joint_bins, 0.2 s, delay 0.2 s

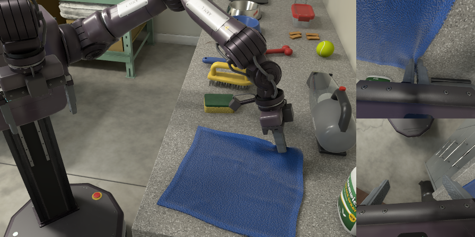R joints 147 10 -102 96 -84 55 173, 377 15 1111, 0 0 -100, 0 100 0, 110. L joints -39 131 21 76 -52 20 150, 610 517 952, 37 16 -92, -59 80 -9, 5. Torso joints 617. Camera 977 -53 1527, -65 44 -62, 55 83 1

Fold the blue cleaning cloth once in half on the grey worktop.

128 127 128 127 128 128 128 255 134 129 145 132 115 124 133 0 128
